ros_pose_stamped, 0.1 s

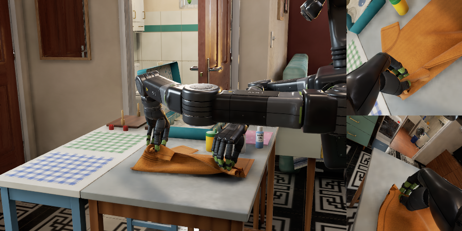R 360 55 48, 6 17 -98, 33 93 18, 2, tips 16 41 122, 20 58 125, 4 58 124, -13 55 122, -28 56 109. L 606 36 75, 0 36 -93, 1 93 36, 3, tips 15 -37 124, 21 -54 126, 4 -56 125, -12 -49 122, -28 -51 109. Base. Camera 97 1165 460, 37 -91 -22, -93 -37 -2
right_pose: {position: {x: 0.3597, y: 0.0552, z: 0.0479}, orientation: {x: 0.169, y: 0.981, z: 0.089, w: 0.013}}
right_gripper: {position: 0.0024}
right_thumb: {thumb_x: 0.0157, thumb_y: 0.0409, thumb_z: 0.1225}
right_index: {index_x: 0.0203, index_y: 0.0582, index_z: 0.1252}
right_middle: {middle_x: 0.0036, middle_y: 0.0583, middle_z: 0.1245}
right_ring: {ring_x: -0.0126, ring_y: 0.0546, ring_z: 0.1216}
right_little: {little_x: -0.0281, little_y: 0.0564, little_z: 0.1095}
left_pose: {position: {x: 0.6062, y: 0.0358, z: 0.0747}, orientation: {x: 0.003, y: 0.983, z: 0.182, w: 0.001}}
left_gripper: {position: 0.0035}
left_thumb: {thumb_x: 0.0152, thumb_y: -0.0365, thumb_z: 0.1244}
left_index: {index_x: 0.0213, index_y: -0.0545, index_z: 0.1258}
left_middle: {middle_x: 0.0037, middle_y: -0.0556, middle_z: 0.1253}
left_ring: {ring_x: -0.0123, ring_y: -0.0486, ring_z: 0.1220}
left_little: {little_x: -0.0279, little_y: -0.0506, little_z: 0.1095}
base: {forward: 0.0000, left: 0.0000, turn_left: 0.000}

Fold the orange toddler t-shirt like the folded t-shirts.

right_pose: {position: {x: 0.3581, y: 0.0492, z: 0.0495}, orientation: {x: 0.169, y: 0.979, z: 0.113, w: 0.017}}
right_gripper: {position: 0.0000}
right_thumb: {thumb_x: 0.0159, thumb_y: 0.0460, thumb_z: 0.1206}
right_index: {index_x: 0.0206, index_y: 0.0543, index_z: 0.1237}
right_middle: {middle_x: 0.0037, middle_y: 0.0559, middle_z: 0.1235}
right_ring: {ring_x: -0.0126, ring_y: 0.0544, ring_z: 0.1215}
right_little: {little_x: -0.0280, little_y: 0.0563, little_z: 0.1095}
left_pose: {position: {x: 0.6062, y: 0.0359, z: 0.0745}, orientation: {x: 0.003, y: 0.983, z: 0.182, w: 0.001}}
left_gripper: {position: 0.0006}
left_thumb: {thumb_x: 0.0151, thumb_y: -0.0388, thumb_z: 0.1241}
left_index: {index_x: 0.0211, index_y: -0.0533, index_z: 0.1247}
left_middle: {middle_x: 0.0037, middle_y: -0.0548, middle_z: 0.1248}
left_ring: {ring_x: -0.0123, ring_y: -0.0484, ring_z: 0.1220}
left_little: {little_x: -0.0278, little_y: -0.0506, little_z: 0.1095}
base: {forward: 0.0000, left: -0.0001, turn_left: 0.000}
